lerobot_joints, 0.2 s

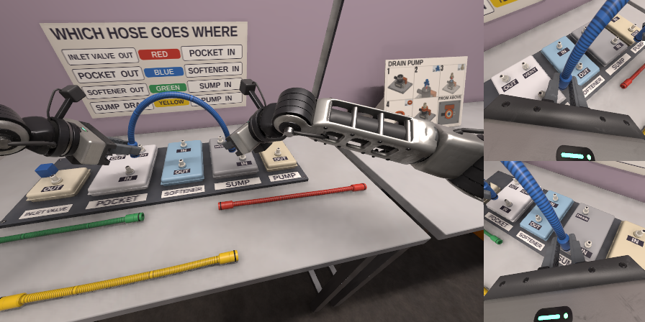R joints 81 30 -79 106 -124 55 28, 524 26 1003, 55 54 -63, 77 -63 13, 20. L joints 116 80 -118 119 -98 36 4, 498 274 1003, 68 -38 -63, -58 -80 -14, 20. Torso joints 378. Base. Head 0 39. Camera 126 0 1262, 78 0 -63, 0 -100 0
{"right_j1.pos": 81.2, "right_j2.pos": 30.3, "right_j3.pos": -78.9, "right_j4.pos": 106.2, "right_j5.pos": -123.8, "right_j6.pos": 55.5, "right_j7.pos": 27.7, "right_grip.pos": 18, "left_j1.pos": 116.4, "left_j2.pos": 79.9, "left_j3.pos": -118.4, "left_j4.pos": 118.6, "left_j5.pos": -98.2, "left_j6.pos": 35.6, "left_j7.pos": 3.9, "left_grip.pos": 18, "t1.pos": 378.2, "forward.pos": 0.0, "left.pos": 0.0, "turn_left.pos": 0.0, "pan.pos": -0.1, "tilt.pos": 39.1}

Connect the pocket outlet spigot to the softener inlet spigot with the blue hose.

{"right_j1.pos": 77.9, "right_j2.pos": 22.0, "right_j3.pos": -77.9, "right_j4.pos": 100.6, "right_j5.pos": -133.6, "right_j6.pos": 54.1, "right_j7.pos": 38.3, "right_grip.pos": 0, "left_j1.pos": 113.8, "left_j2.pos": 82.0, "left_j3.pos": -118.1, "left_j4.pos": 113.8, "left_j5.pos": -91.5, "left_j6.pos": 29.0, "left_j7.pos": -0.7, "left_grip.pos": 0, "t1.pos": 379.9, "forward.pos": 0.0, "left.pos": 0.0, "turn_left.pos": 0.0, "pan.pos": -0.1, "tilt.pos": 39.1}
